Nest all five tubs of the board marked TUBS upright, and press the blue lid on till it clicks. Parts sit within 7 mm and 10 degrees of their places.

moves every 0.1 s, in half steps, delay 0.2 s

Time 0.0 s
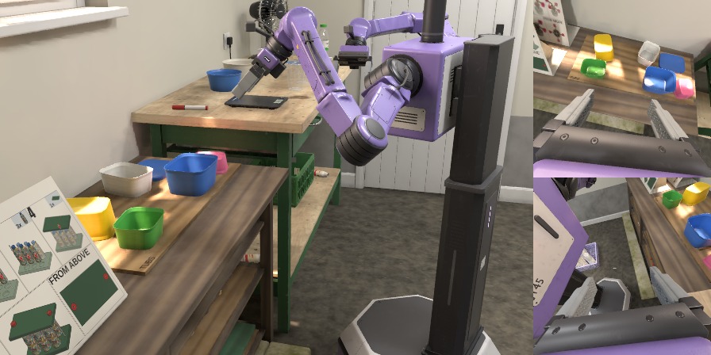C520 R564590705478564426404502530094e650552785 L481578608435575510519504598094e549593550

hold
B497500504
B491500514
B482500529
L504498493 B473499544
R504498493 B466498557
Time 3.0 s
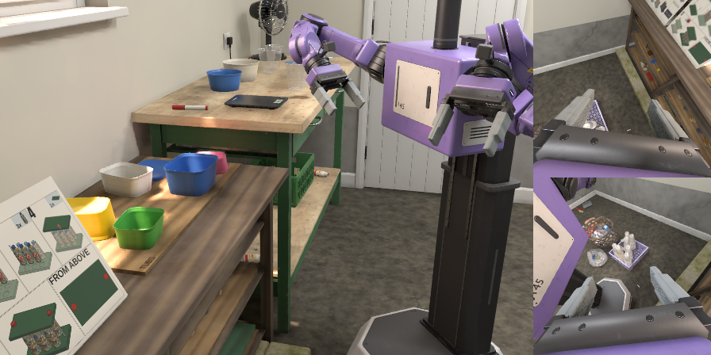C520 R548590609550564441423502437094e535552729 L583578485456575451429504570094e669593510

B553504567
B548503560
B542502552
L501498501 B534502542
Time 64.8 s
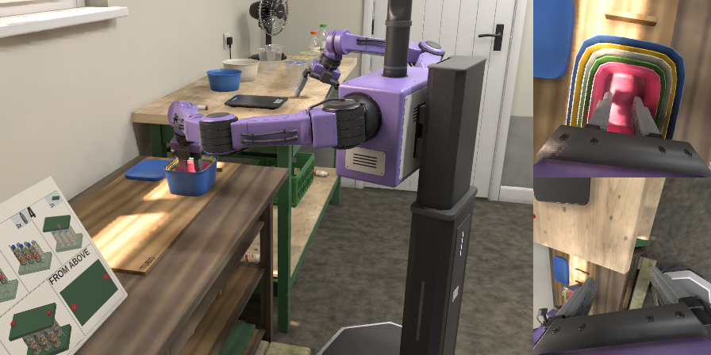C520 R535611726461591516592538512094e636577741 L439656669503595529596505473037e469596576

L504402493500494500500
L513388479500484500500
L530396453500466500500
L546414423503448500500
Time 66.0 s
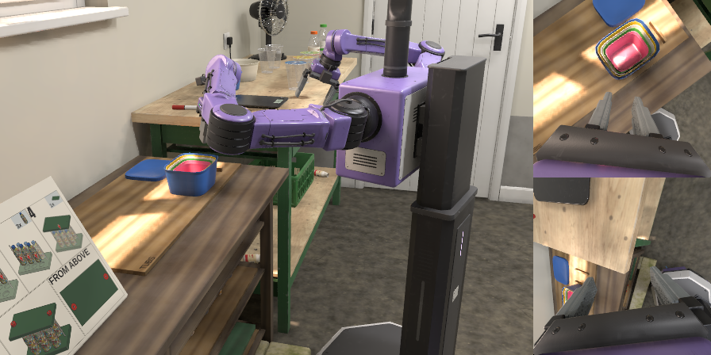C520 R535611726461591516592538512094e636577741 L459617635477592532585503553037e478583538

L524482464503482497500
hold
hold
hold
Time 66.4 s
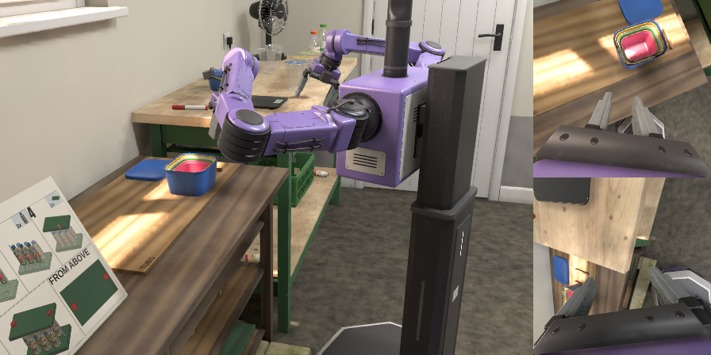C520 R535611726461591516592538512094e636577741 L465611625471590531573500569037e485583527

L500500500
hold
B500500505
B500500515
B500500527
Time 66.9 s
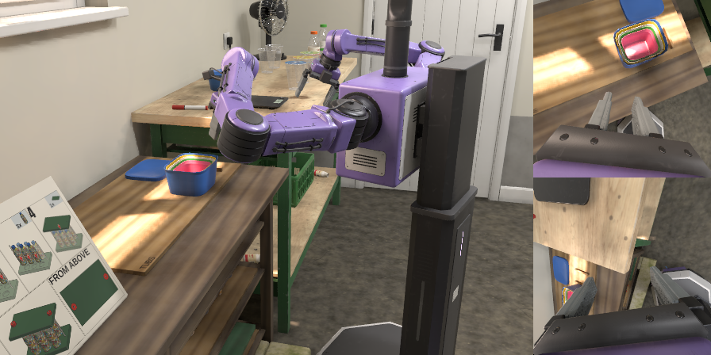C520 R535611726461591516592538512094e636577741 L465611624471591531573500569037e485583527

L499500496 B500500537
R497500497 B500500546
B500500555
B500500563
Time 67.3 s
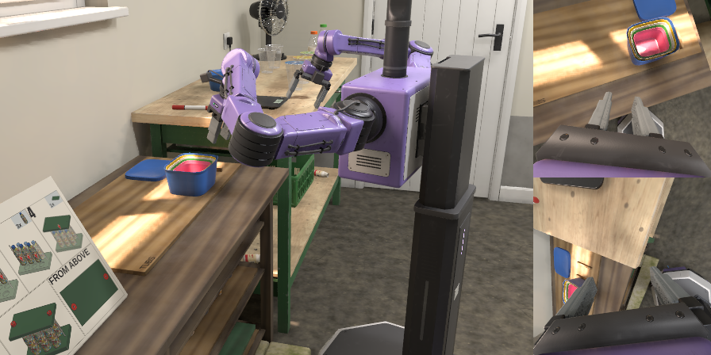C520 R525611721460591512591538519094e627577744 L464611614469591528567500575037e491583520

B500500570
R499498499 L500500497 B500500575
B500500578
B500500581
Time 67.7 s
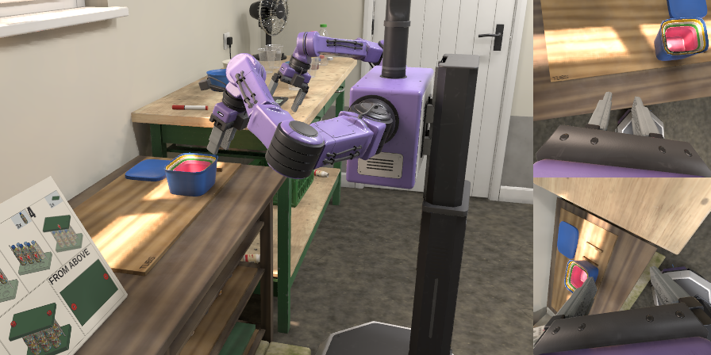C520 R506611707458591504585538536094e602577748 L466611589464591522551500586037e510583503

B500500582
B500500581
B500500579
B500500575
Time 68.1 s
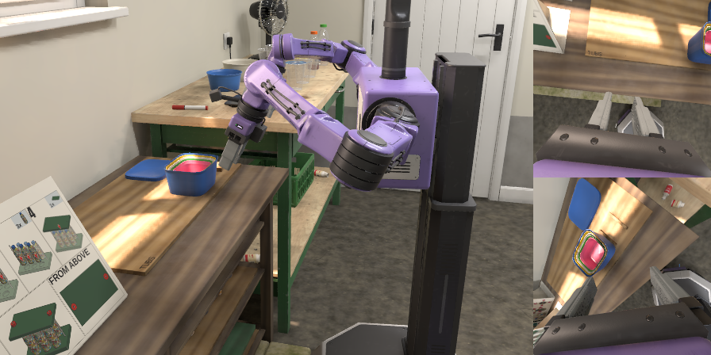C520 R486611683458591494574538556094e570576747 L476611560460591513529500596037e538583487

B500500570
B500500564
B500500557
R501500501 B500500548
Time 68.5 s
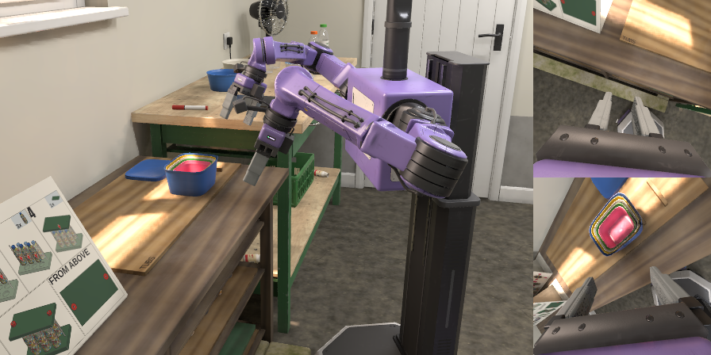C520 R473611659460591486560538570094e541576739 L490611536458591504508500600037e568583478

L500500503 B500500538
R500500503 B500500527
R500500503 B500500516
L497500503 B500500507
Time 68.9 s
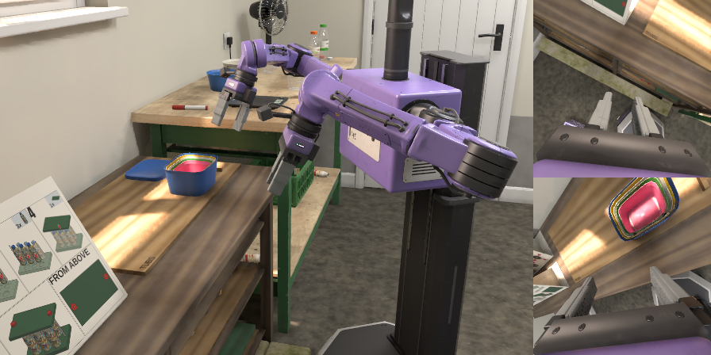C520 R468611643463591480550537578094e523576730 L501611524458591498495500600037e588583476

R500500503
hold
hold
hold
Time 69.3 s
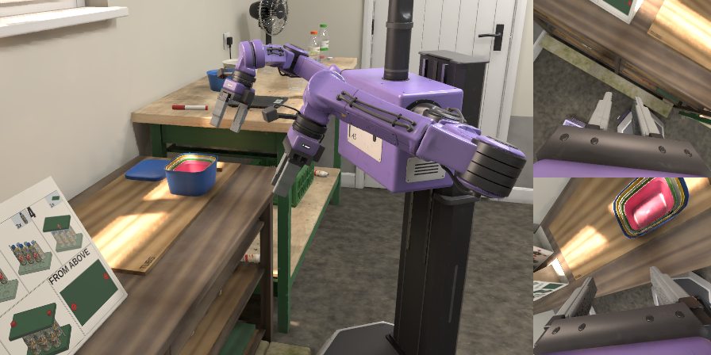C520 R467611641463591480549538579094e519577728 L502611522458591497492500600037e591583476

R483512519503498500500
R459524541504498502497
R436540566507496502500
R424548580511494503497
R417554587514492503500
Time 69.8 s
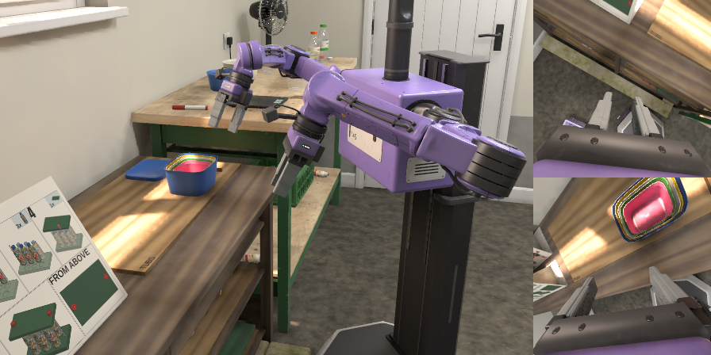C520 R464613644463591481548537580091e521578729 L502611522458591497493500600037e591583476

R414554590517490503497
R413554591518490505500
R411554593518490505497
R411554593518490505500
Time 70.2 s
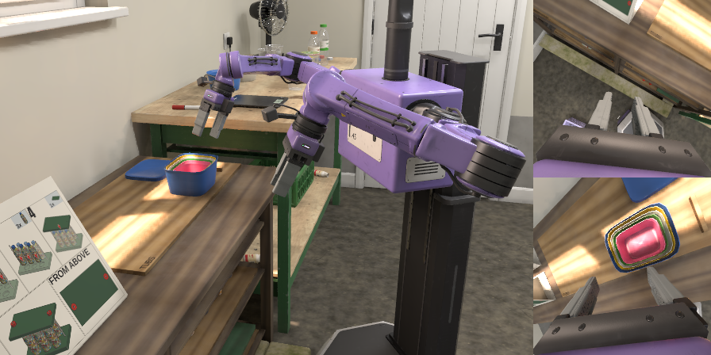C520 R450622659463592486544531585085e523583731 L502611522458591497493500600037e591583476

R411554593520490503500
R411552593520490503500
R413552591520490503500
R413552591520490503500
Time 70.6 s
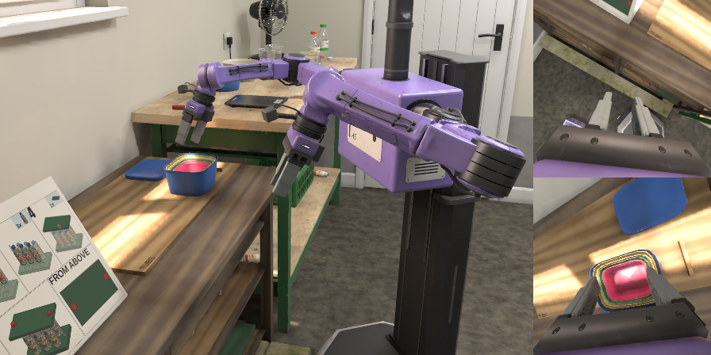C520 R433632677462592494537521590082e521584730 L502611522458591497493500600037e591583476

R413552591517490503497
R411552593517490503500e454504466
R413554591516490502500e450508459
R417558584516492502500e446516452
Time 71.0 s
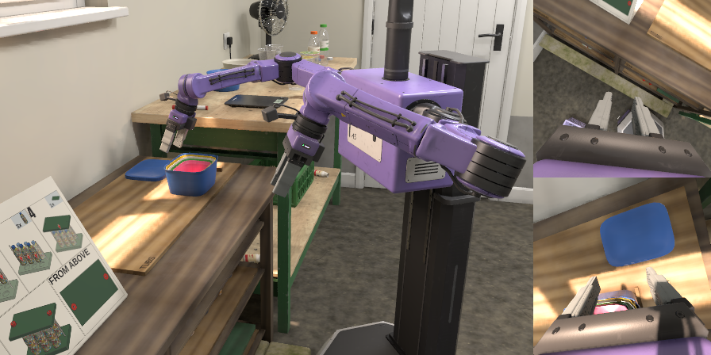C520 R417643694462592502531510595079e515582726 L502611522458591497493500600037e591583476

R425560574513494502500
R448562552508496503500
R470556529
R488536511
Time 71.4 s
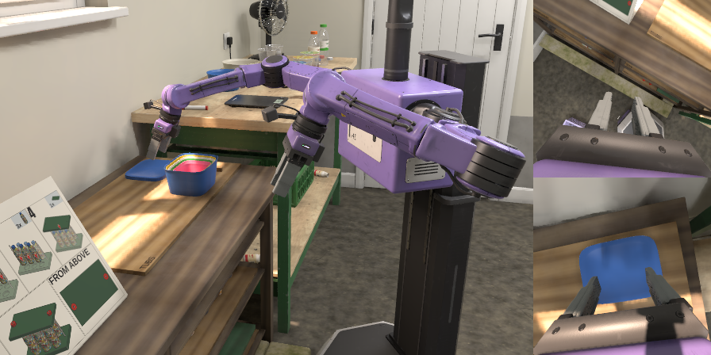C520 R402654710462592509526501597079e504585717 L502611522458591497492500600037e591583476

R494516503
hold
hold
hold
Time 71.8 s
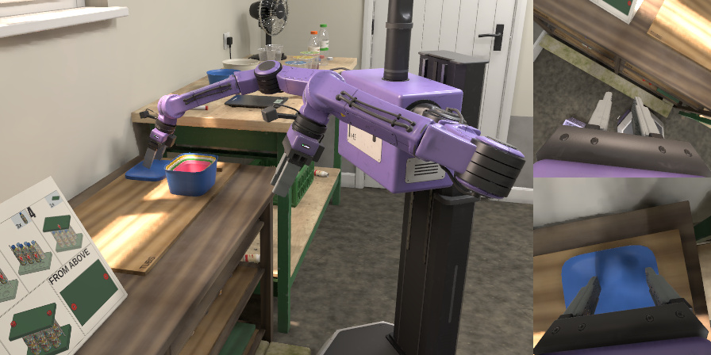C520 R399661714461592510525500597079e501588713 L502611522458591497493500600037e591583476

hold
hold
R500498497
hold
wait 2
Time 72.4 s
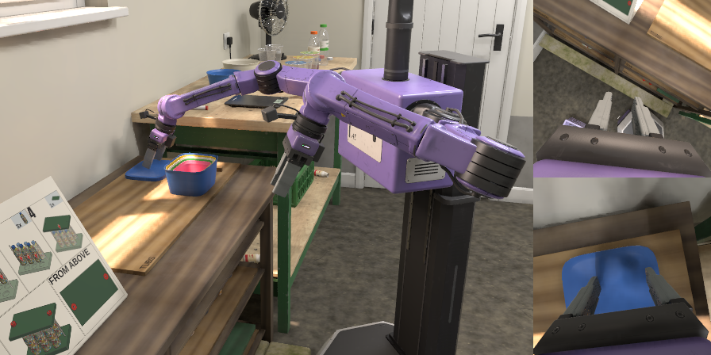C520 R398661714461591510525500597079e501588713 L502611522458591497493500600037e591583476

R500510500
R500518500
R500516500
hold
